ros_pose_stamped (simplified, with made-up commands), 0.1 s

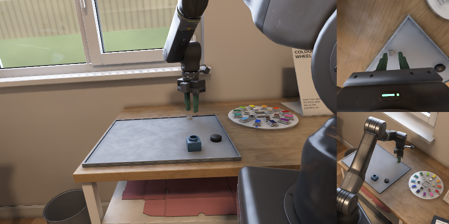R 622 282 56, 0 -1 -100, -54 -84 0, 30. Base. Camera -145 159 312, 91 27 -32, 26 -96 -7
pose: {position: {x: 0.6216, y: 0.2817, z: 0.0559}, orientation: {x: 0.959, y: -0.283, z: 0.004, w: 0.003}}
gripper: {position: 0.0302}
base: {forward: 0.0000, left: 0.0000, turn_left: 0.000}

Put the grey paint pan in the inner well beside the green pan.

pose: {position: {x: 0.6203, y: 0.2917, z: 0.0449}, orientation: {x: 0.960, y: -0.279, z: 0.003, w: 0.001}}
base: {forward: -0.0001, left: 0.0002, turn_left: 0.000}
